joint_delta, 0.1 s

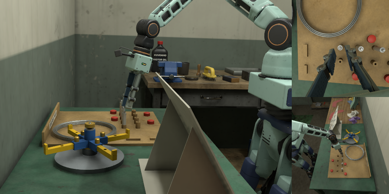R joints 55 52 54 107 -58 37 10, 559 -108 960, 24 8 -97, 31 -95 0, 28. Torso joints 454. Base. Camera 640 1147 1249, -12 -97 -21, -99 11 4

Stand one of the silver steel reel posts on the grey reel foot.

R499511501498484501511500 T501 B500500500
